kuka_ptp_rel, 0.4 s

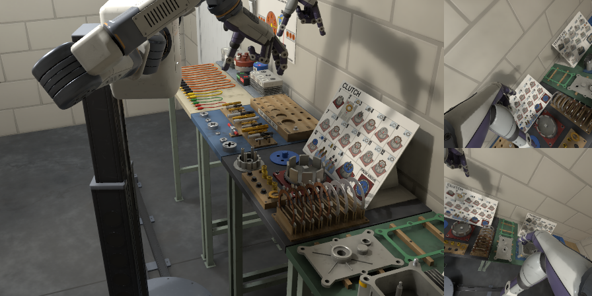R joints 69 108 -31 127 -68 82 -149, 335 -379 1403, -6 15 -99, 100 1 -5, 96, tips 15 -12 123, 23 106 124, 6 106 125, -10 40 66, -21 39 60. L joints 116 12 -84 101 80 -95 89, 482 -58 1393, 0 0 -100, -100 0 0, 72, tips 15 12 123, 16 -105 124, 6 -44 74, -10 -40 66, -22 -39 60. Torso joints 900. Base. Camera 291 -1412 1746, -2 89 -46, 100 1 -2

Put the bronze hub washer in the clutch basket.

R: PTP_REL {A1 -10.00, A2 -6.85, A3 1.98, A4 -4.13, A5 12.11, A6 -5.47, A7 11.15}
L: PTP_REL {A1 0.09, A2 -0.04, A3 0.07, A4 -0.10, A5 0.09, A6 -0.06, A7 -0.07}
SET_torso({t1 -1.0})
